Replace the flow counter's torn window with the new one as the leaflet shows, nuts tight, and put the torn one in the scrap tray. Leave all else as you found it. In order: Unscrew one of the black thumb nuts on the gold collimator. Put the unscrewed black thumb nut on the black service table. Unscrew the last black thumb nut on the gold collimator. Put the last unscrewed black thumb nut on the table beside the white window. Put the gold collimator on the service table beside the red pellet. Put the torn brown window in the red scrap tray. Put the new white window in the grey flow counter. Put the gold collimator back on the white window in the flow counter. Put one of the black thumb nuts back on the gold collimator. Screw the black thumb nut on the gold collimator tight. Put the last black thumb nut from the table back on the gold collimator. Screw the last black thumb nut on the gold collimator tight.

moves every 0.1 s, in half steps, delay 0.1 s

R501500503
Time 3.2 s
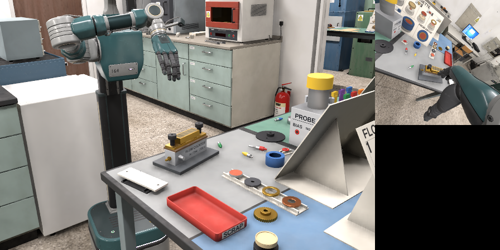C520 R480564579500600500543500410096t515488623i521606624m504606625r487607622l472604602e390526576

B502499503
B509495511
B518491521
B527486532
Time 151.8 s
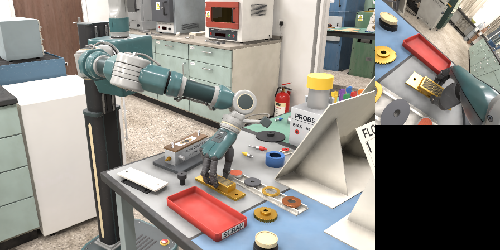C520 R516619481500600500425500434028t515526624i524569625m506569625r490542556l478542551e455546506

R499502503
R499502503500500500500
hold
Rt503534486m500483493r500501500
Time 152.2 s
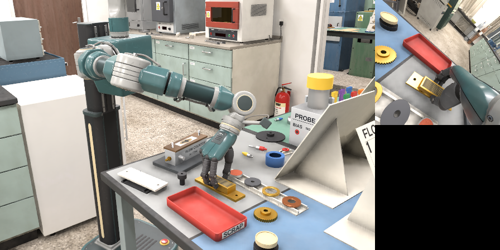C520 R516619481500600500425500434028t515526624i524569625m506569625r490542556l478542551e456547506

R499496503
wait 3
R499494503
hold
hold
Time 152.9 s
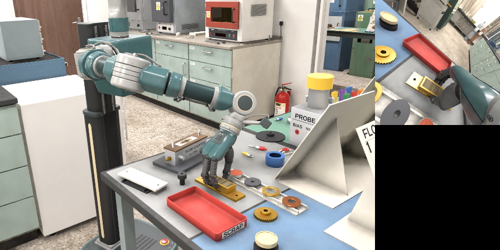C520 R516619481500600500425500434028t515526624i524569625m507569625r490543556l478542551e456547506

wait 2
R498498504t501518495i499491498m499491497
Rt501500500i500499500m500499500
Rt500499500i500501500m500501500
Rt500499500i500502500m500502500
Rt500499500i500502500m500502500
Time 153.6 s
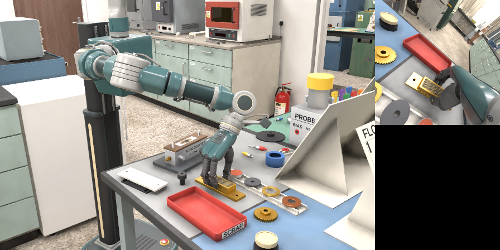C520 R516619481500600500425500434031t515523625i525570625m507570626r490543556l478542551e455547506

Rt500498500i500503500m500503500
R499500503t500491500i500508500m500507500r500498503l500499503
Rt500493500i499506500r500497504
Ri499503500m500503500r500500505l501498506
Rr500499503l500499503
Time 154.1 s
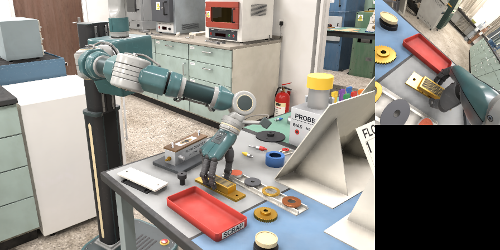C520 R516619481500600500425500434045t515517625i524577626m507577626r490541559l478541553e456547506

R497490507l500500503
R495478515500498500500r500500502l500500502
R490468525500486500500t500501500r500500502
R481462538500470500500r500500502
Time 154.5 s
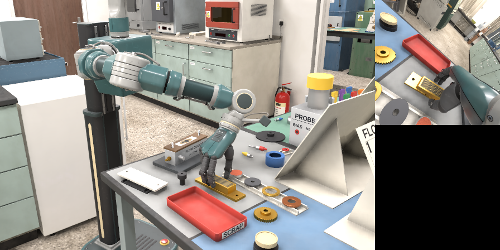C520 R515617482500600500426500433046t515516625i524577625m507577626r490540562l478540557e455546505

R476462548500458500500r500500502l501500501
R476464552500450500500r500500502
R479468553500446500500r500500502
R479472550500444500500l500499501
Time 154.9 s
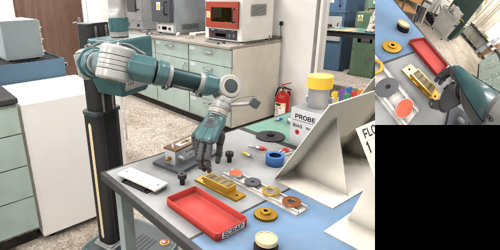C520 R511610491500600500448500415046t515516625i524577625m507577626r490541565l479540559e445538501

R480474548500442500500
R480476548501442502500
R478480549501442502500
R477484550500442500500
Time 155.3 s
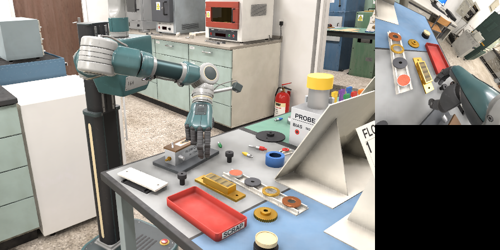C520 R507604501500600500489500401046t515516625i524577625m507577626r490540566l478539560e435533498

R475486551500442500500
R475488551500442500500e445492491
R474492553500442500500
R472496557500444500500
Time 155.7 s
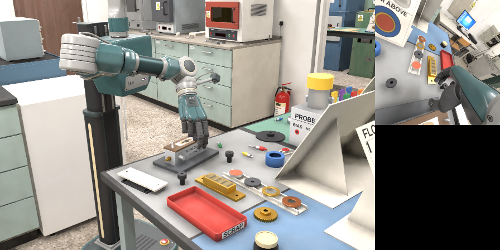C520 R502601512500600499532499405046t515516625i524577625m507577626r490540566l478539560e424531496

R473498559500448500500
R476500560502452499500
R479500553502460499500
R482498539501472502500
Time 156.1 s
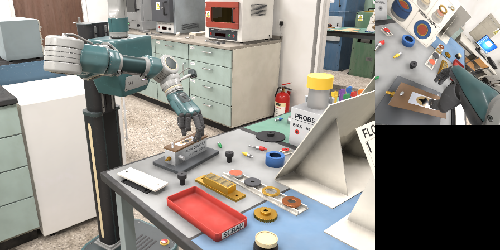C520 R496601524500600499567499426046t515516625i524577625m507577626r490540566l478539560e414532494

R488498526501484502500
hold
hold
R499500503
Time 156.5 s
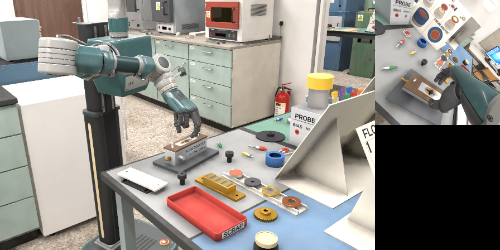C520 R493601530500600500577500436046t515516625i524577625m507577626r490540566l478539560e411533494

hold
R499508503t500495500i500505500m499505500
R498524501t500489500i500511500m499511500
R498534501e503512498
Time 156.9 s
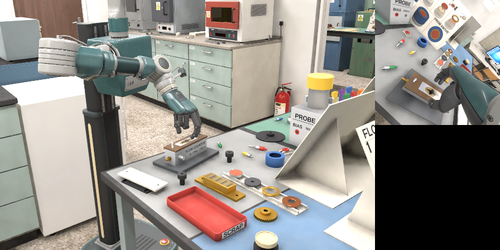C520 R493602529500600500576500436050t515514625i524580626m506580626r490540566l478539560e411533494

R498532501e503510498
R499522503
hold
hold
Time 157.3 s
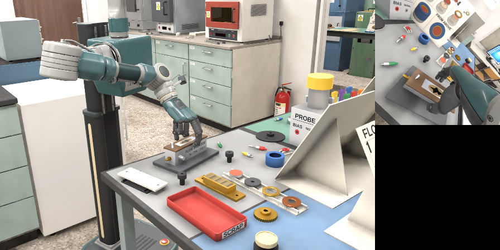C520 R493608529500600500576500436067t515506625i524588626m506588626r490540566l478539560e413535494

hold
Rt500504500i500496500m500495500
hold
Ri500495500m500495500
Rt500504500i500495500m500495500
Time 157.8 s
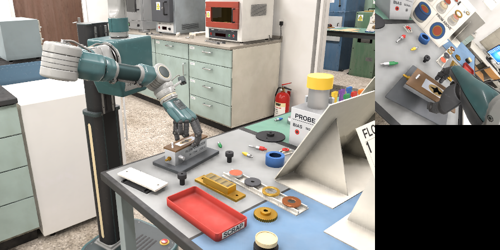C520 R493608529500600500576500436060t515508625i524585625m506584626r490540566l478539560e413536494

Ri500495500m500495500
Rt500504500i500495500m500495500
R499500503t500504500i500495500m500494500
Rt500504500i500495500m500499500
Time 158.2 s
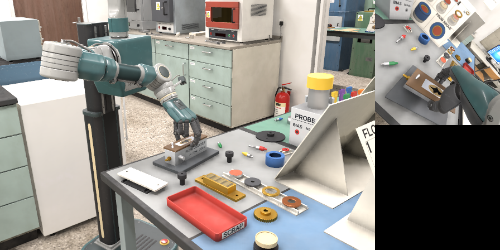C520 R493608529500600500576500436051t515512625i524579626m506579626r490540566l478539560e413536494

Rt500504500i500501500
Rt500505499i500497499m500496498
Rt500511499i499493499m500492498r500500497l501501498
Rt501516497i499489498m500489497
Ri499490499r500500497l501500497
Rt501517498i499490499m500489498r500500497l501500497
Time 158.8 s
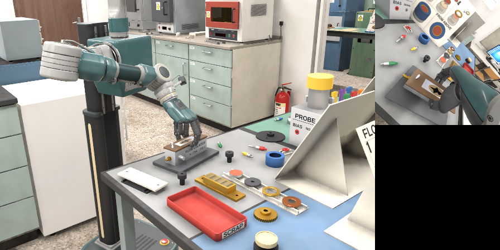C520 R493608529500600500576500436047t515515624i524577625m506577625r490540563l479540558e413536494

R499494503r500500497
R499488503r500500497l500500498
R499480503t501517497r500500497l500500498
R498476504
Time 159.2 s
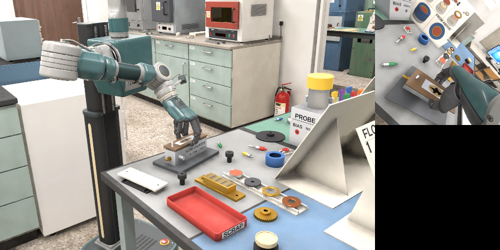C520 R493607529500600500576500436047t515515625i524577625m506577626r491540560l479539555e413535494

R498472504r500501497l500501498
R500470504
R500476504
R499488503r499501499l500501499
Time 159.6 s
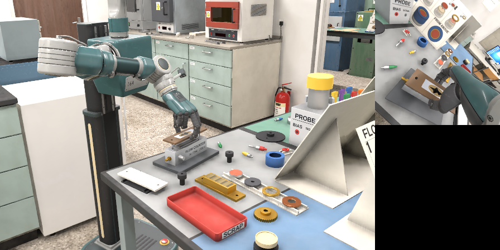C520 R493601529500600500576500436047t515515624i524577626m506577626r491541557l479540552e411533494

hold
hold
Rr500502499l500501499
R501494497499502498500
R504484483499504498500
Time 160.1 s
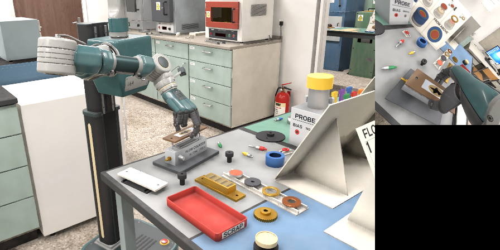C520 R493600529500600500576500435047t515515624i524577626m506576626r490543556l478542551e411532494

R507482465500512500500
R509490445502524499500
R510498433502534496500
R510502428502542496500e497502499
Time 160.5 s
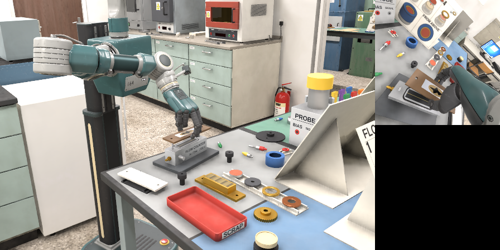C520 R495598519501600501567500426047t515515624i524577626m506576626r490543556l478542551e408533494

R509502431502546496500e507498500
R510502435501548494500
R508506436500550496500
R508506436500550496500
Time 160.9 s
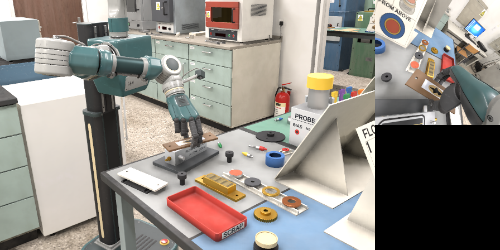C520 R497599504505600502538500408047t515515624i524577626m506576626r490543556l478542551e409533494

R507506439501552494500
R507508439501552494500
R508508441499552494500
R508508441497552495500
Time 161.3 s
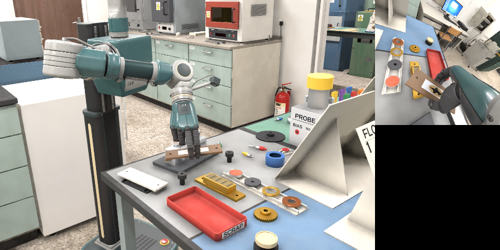C520 R499601490509600501500501400047t515515624i524577626m506576626r490543556l478542551e415534494

R508508441497550495500e538502505
R508510441497550495500
R510508440497550495500
R509508438497550495500
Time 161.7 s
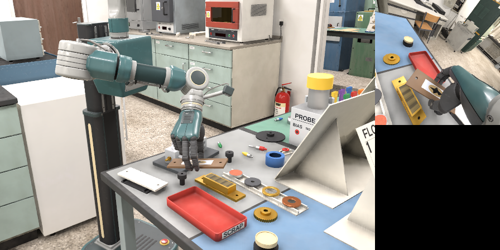C520 R501603476512599495463500407047t515515624i524577626m506576626r490543556l478542551e423535495

R509510438497548495500
R510510435497546495500
R510512433496542498500
R508512434496538498500
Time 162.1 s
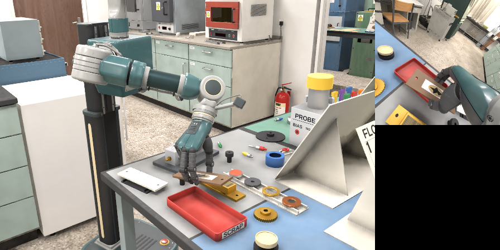C520 R503606461513599489432500426047t515515624i524576626m506576626r490543556l478542551e432539496

R507516446496526498500
R505524466497514499500
R502522485
R500510496499502498500
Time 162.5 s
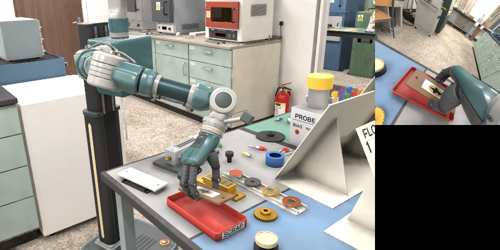C520 R504611450511598485421500439047t515515624i524576626m506576626r490543556l478542551e442544499

R498498501499500498500
hold
hold
hold
R499508498
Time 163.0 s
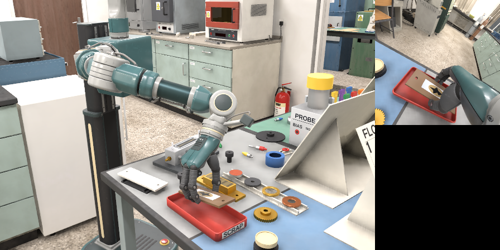C520 R504611450512598485421500439047t515515624i524576626m506576626r490543556l478542551e442545499

R498516492
R497522495
R499524498
R498520501
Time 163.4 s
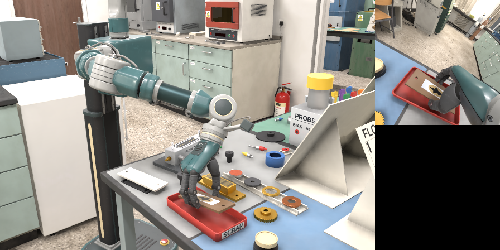C520 R504614448511598485421500439047t515515624i524576626m506576626r490543556l478542551e443546499

R499512503
R499508503
R499506503
hold
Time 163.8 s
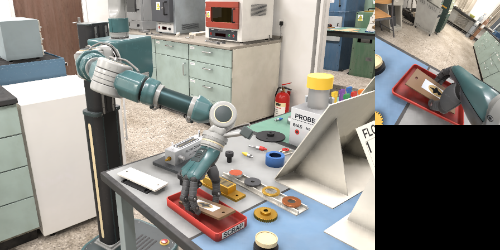C520 R504618448512598485421500439047t515515624i524576626m506576626r490543556l478542551e444548499

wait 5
R499496503
hold
hold
hold
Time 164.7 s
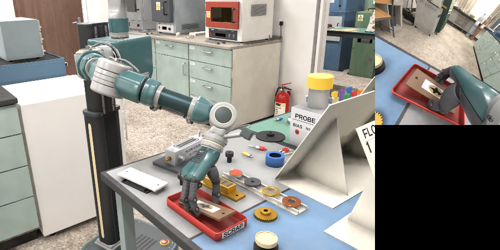C520 R504618448512598485421500439047t515515624i524576626m506576626r490543556l478542551e444549499

Rt501509499i500496499m500495499
Rt500501500i500499500m500499500
Rt500499500i500501500m500501500
Rt500499500i500502500m500502500
Rt500499500i500503500m500503500
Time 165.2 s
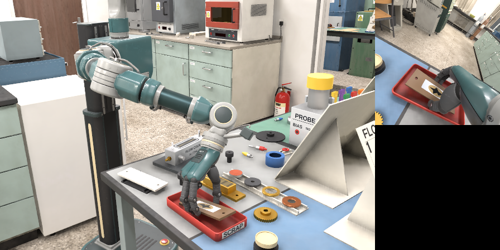C520 R504618448512598485421500439050t515512625i524578626m506578626r490543556l478542551e444549499

Rt500498500i500503500m500503500
Rt500497500i500504500m500505500r500498504l501498502
Rt500498500m500503499r500499503l500499503
Rt499500500r500498507l501498506
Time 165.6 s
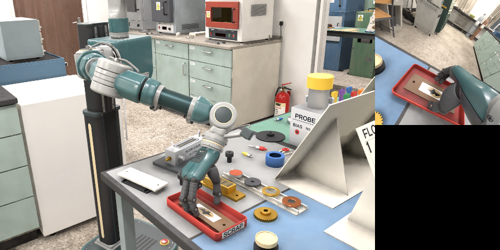C520 R504618448512598485421500439056t515510625i524582625m506582626r490542558l478541552e444549499

Rt500501500r500500504l500499504
R497488507r500500504
R492470510r500500502l500500502
R477462524r500500502
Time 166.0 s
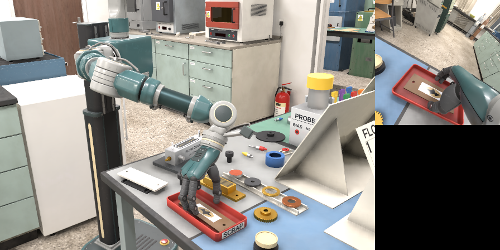C520 R504617449512598485421500439057t515511625i524583625m506583625r490542563l478540557e443548499

R453468545501496502500
R435480561505492504500r500499501l500500501
R425490569509490506500r500499501e423478482
R423496573510488508500r500499501
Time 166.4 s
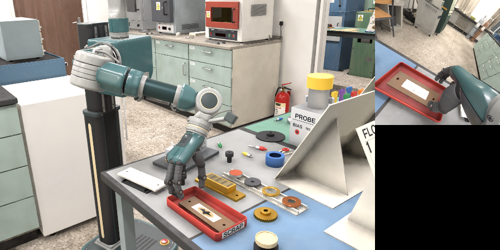C520 R493611458511599487423500436057t515511625i524583625m506583625r490541565l478540558e431543495

R425500577510486508500l501500501
R422502576511486510500r500500501
R422502576509486511500
R424502575508488509500
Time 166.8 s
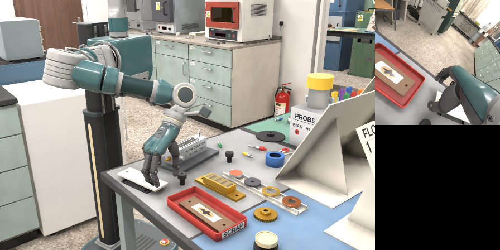C520 R477611474505600495430500428057t515511625i524583625m506583625r490540566l479540559e415540493

R429504572507490507500
R439504561506492506500
R455502544505494504500e467500504
R473500528503496505500e482498502
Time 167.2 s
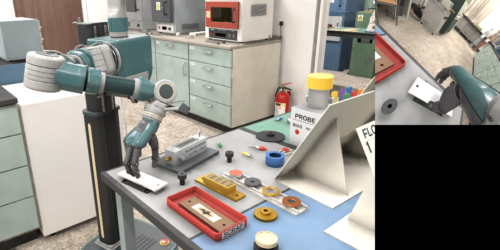C520 R462612488502600499436500423057t515511625i524583625m506583625r490540566l479540560e402542493

R490500514
hold
hold
hold
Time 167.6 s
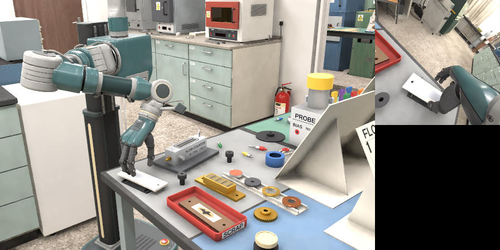C520 R460612490500600500437500423057t515511625i524583625m506583625r490540566l479540560e400542493

R500516504500502500500t500494500i500506500m500506500
R502534503
R501538502500502500500
R500532504i500501500
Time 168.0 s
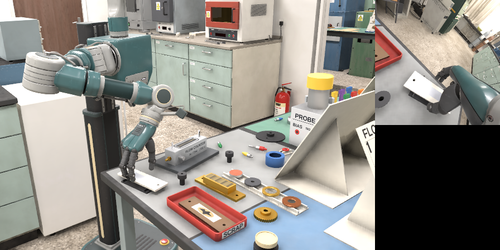C520 R460617491500600500436500423067t515506625i524588625m506588625r490540566l479540560e401543493

R500520504
hold
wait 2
Rt500505500i500495500m500495500
R499498503
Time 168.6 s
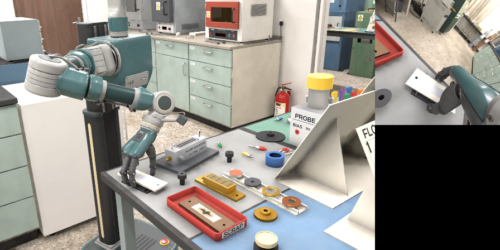C520 R461621491500600500436500424068t515505625i524588625m506589625r490540566l479540560e403544492

Rm500495500
Rt500504500i500495500m500495500
Rt500504500i500495500m500495500
Rt500504500i500495500m500495500
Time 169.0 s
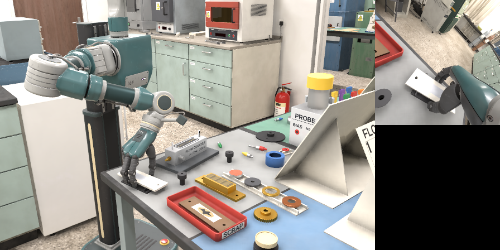C520 R461621491500600500436500424057t515510625i524583626m506583625r490540566l479540560e402544492

Rt500504500i500495500m500495500
Rt500504500i500495500m500495500
Rt499500500i500499500m500499500
Rt500507499i500498499m500498499r500500499l500500499
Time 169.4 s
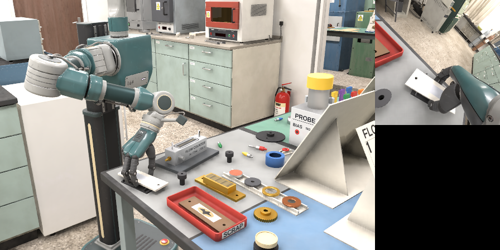C520 R461621491500600500436500424050t515513625i524578626m506578625r490540566l479540560e402544492

Rt501515498i499495499m500495499r500500497l500500497
Rt502519497i499492499m500493498
Rt501517498m500492498r500500497
Rt501518498i499489499m500490498r500500497l501501498
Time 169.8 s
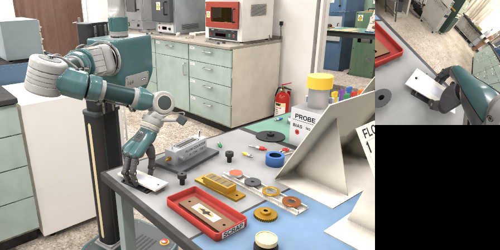C520 R461621491500600500436500424047t515515624i524577625m506577625r490540564l479540557e402544492

Rl501501498
Rr500500497l500501498
R500488504
R501472506t501519497i499491499r500500497l500500498
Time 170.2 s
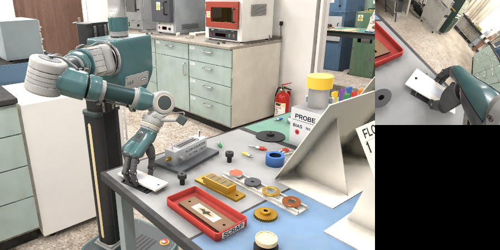C520 R461621491500600500436500424047t515514625i524576626m507576625r490540561l479541555e402544492

R508454514500492500500
R520444525500478500500m499492498r500501498l500501498
R528444534500466500500
R529450539500456500500e500474504
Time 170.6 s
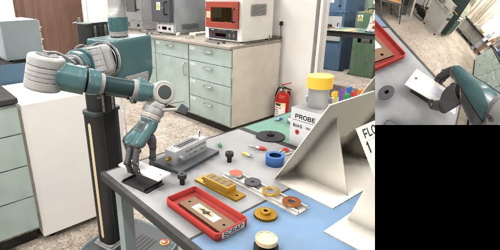C520 R463612493500600500442500419047t515514625i523576626m506576625r491540558l479541553e402542493

R530456540500450500500r499501499l500500499
R530458540500446500500
R530462538499444498500
R530468538499444498500i500491498r500501499
